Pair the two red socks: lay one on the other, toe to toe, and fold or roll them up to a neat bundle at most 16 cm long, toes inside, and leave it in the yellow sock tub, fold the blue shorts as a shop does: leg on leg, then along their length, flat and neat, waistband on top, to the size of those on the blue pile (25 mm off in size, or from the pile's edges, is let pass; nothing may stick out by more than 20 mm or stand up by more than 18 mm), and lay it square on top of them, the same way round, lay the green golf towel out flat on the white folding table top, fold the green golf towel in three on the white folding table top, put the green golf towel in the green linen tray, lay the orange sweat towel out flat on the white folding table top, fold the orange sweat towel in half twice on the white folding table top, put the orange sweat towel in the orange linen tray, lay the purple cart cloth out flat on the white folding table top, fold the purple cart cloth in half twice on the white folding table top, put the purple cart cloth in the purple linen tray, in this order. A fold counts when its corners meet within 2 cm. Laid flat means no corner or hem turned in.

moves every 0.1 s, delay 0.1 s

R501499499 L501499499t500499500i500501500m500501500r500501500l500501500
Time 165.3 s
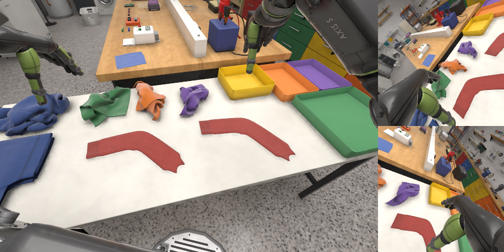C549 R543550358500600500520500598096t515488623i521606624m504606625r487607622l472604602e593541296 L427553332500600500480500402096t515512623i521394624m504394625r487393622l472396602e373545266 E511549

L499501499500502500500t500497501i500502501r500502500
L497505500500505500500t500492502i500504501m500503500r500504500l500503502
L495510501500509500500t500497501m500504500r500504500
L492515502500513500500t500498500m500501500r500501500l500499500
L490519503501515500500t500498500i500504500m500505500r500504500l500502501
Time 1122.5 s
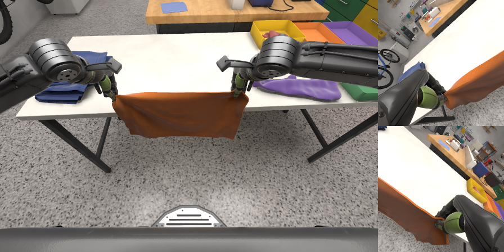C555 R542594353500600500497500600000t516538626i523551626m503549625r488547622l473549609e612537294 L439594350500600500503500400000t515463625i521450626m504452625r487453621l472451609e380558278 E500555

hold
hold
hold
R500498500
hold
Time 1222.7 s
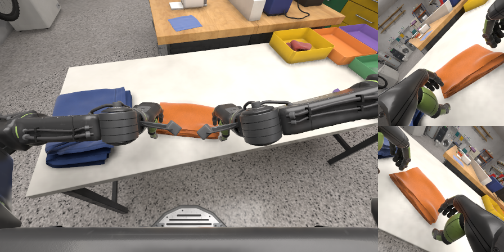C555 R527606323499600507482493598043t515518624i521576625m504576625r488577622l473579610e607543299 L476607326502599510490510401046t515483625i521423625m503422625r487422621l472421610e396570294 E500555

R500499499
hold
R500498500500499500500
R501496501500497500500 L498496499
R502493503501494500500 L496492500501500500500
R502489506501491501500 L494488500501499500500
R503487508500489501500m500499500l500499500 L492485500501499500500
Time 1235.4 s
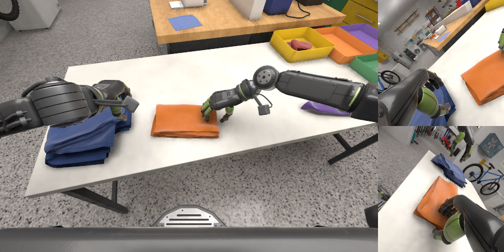C555 R527619343487599500401487504043t515518624i521576625m504575625r488576622l473578610e611557296 L454590332500598520499520402046t515483624i521423626m504423625r487422621l473421610e380560278 E500555

hold
R500501499i500499500
R500501499
R500501499
R500501499
Rr500501500
hold
Ri500501500
Rm500502501
Rt500503500i500499500m500500501r500494500l500494500
R498501499500499501500t501507499i500496500m500499500
R497502499500499502500t500505500i500495500m500495500r500495500l500497500
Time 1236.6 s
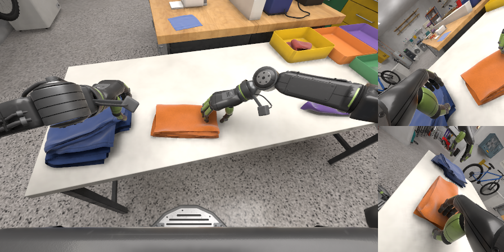C555 R527619344487599500401487504042t515518624i521575625m504575625r488575622l473577610e610557296 L454590332500598520499520402046t515483624i521423626m504423625r487422621l473421610e380560278 E500555

R497502499500499502500t500501500i500499500m500499500r500496500l500497500
R498501499500500503500t500503500i500498500m500499500r500497500l500497500
R498501499500500503500t500503500i500496500m500497500
R498501499500500503500t500504500m500497501r500496500l500496500
R497501499500500503500t500503500i500496500m500497501r500497500
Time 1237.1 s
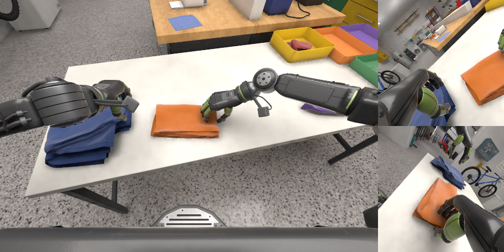C555 R525620344482598500402482503031t515524624i521570625m504570624r488569622l473570610e610559296 L454590332500598520499520402046t515483624i521423626m504423625r487422621l473421610e380560278 E500555

R498501499500500504500t500504500i500496500m500497501r500496500l500495500
R498501499500500504500i500496500m500496500r500497500
R498501499500500503500t500504500i500496500m500496500r500495500l500495500
R497501499500500502500t500504500i500496500m500496500
R497501499500500502500t500505500i500496500m500496501r500495500l500495500
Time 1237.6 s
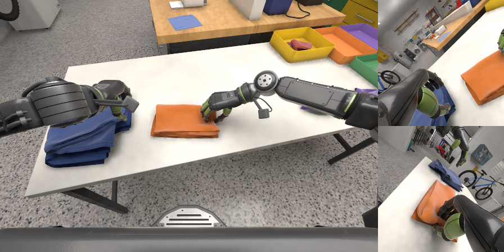C555 R524620344475597500403475503021t515528624i521564625m504563625r488563621l472564610e611562295 L454590332500598520499520402046t515483624i521423626m504423625r487422621l473421610e380560278 E500555

R497501499500500502500t500505500i500495500m500496501
R497501499500500502500t500506500i500495500m500496501r500495500l500494500
R497501499t500507500i500494500m500495500r500495500l500494500
R498501499500500501500t501508500i500494500m500495500r500495500l500494500
Rt501504499i500493500m500494500r500495500l500494499
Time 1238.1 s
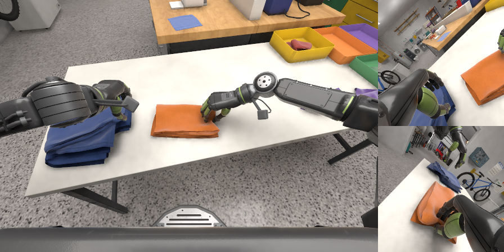C555 R522619344472596501404472503013t514530626i521559626m504557626r488555622l472556610e611564295 L454590332500598520499520402046t515483624i521423626m504423625r487422621l473421610e380560278 E500555

Ri500492499m500494499r500495500l501494499
Ri500491498m500493499r500495500
R500502499t501507499m500498499r500495500
Rt501512498i499494498m500497499
Rt502516496i499492497m500497498
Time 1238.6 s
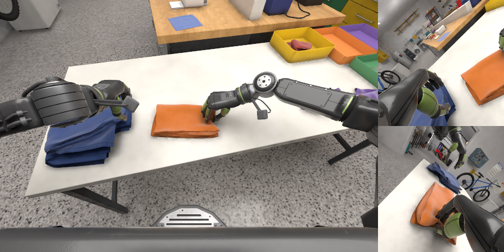C555 R522619344471596501404471503009t514530625i522554626m504553626r487550622l473549609e611564295 L454590332500598520499520402046t515483624i521423626m504423625r487422621l473421610e380560278 E500555

Rt502518495i499491497m500495498
Ri499490496
hold
hold
R501499499
R501498499
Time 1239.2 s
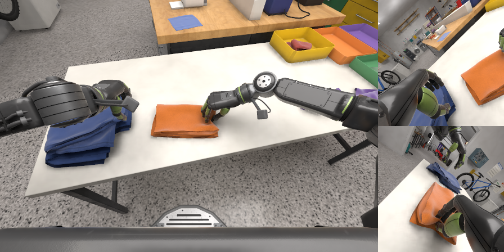C555 R522619344471596501404471503005t513535625i521554626m503554626r487549623l473549609e611564295 L454590332500598520499520402046t515483624i521423626m504423625r487422621l473421610e380560278 E500555

R500496499
R500493499
R500490499
R499489499
R499490499
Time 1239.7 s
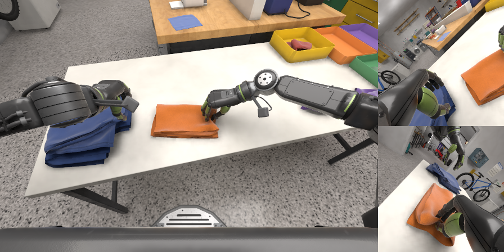C555 R521616344471596500404471503004t513535625i521554626m503554626r487549623l473549609e611562295 L454590332500598520499520402046t515483624i521423626m504423625r487422621l473421610e380560278 E500555

R499491499
R499493499
R500495499
hold
hold
